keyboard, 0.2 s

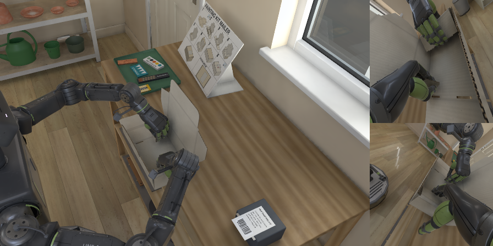R -43 1004 725, -1 100 0, -47 0 89, 96, tips 15 -12 123, 22 106 124, 4 107 126, -12 107 122, -28 103 103. L -82 1016 923, 18 98 9, -78 8 62, 0, tips 15 -35 122, 21 -48 125, 4 -46 125, -13 -45 121, -26 -51 109. Base. Camera 1843, 2 71 70, 100 -2 0

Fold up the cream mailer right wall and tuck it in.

R> f1 index -1 0 0
